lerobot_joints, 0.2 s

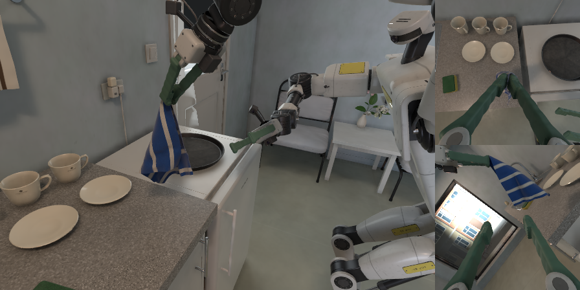R joints 111 4 -106 95 22 -15 -61, 546 296 1081, 27 96 5, 72 -17 -67, 65. L joints 12 131 33 94 -57 21 118, 674 489 1249, 59 -3 -80, -19 -98 -11, 1. Torso joints 384. Camera 352 959 1412, 35 -82 -45, -91 -41 4
{"right_j1.pos": 111.3, "right_j2.pos": 4.0, "right_j3.pos": -106.5, "right_j4.pos": 95.0, "right_j5.pos": 22.4, "right_j6.pos": -15.4, "right_j7.pos": -61.2, "right_grip.pos": 52, "left_j1.pos": 11.7, "left_j2.pos": 131.4, "left_j3.pos": 33.0, "left_j4.pos": 94.0, "left_j5.pos": -56.7, "left_j6.pos": 20.5, "left_j7.pos": 117.8, "left_grip.pos": 1, "t1.pos": 383.7}

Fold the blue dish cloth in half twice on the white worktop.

{"right_j1.pos": 104.3, "right_j2.pos": 4.6, "right_j3.pos": -101.2, "right_j4.pos": 95.6, "right_j5.pos": 22.6, "right_j6.pos": -16.5, "right_j7.pos": -48.9, "right_grip.pos": 52, "left_j1.pos": 12.0, "left_j2.pos": 133.7, "left_j3.pos": 34.0, "left_j4.pos": 96.0, "left_j5.pos": -59.6, "left_j6.pos": 18.2, "left_j7.pos": 126.0, "left_grip.pos": 0, "t1.pos": 383.5}
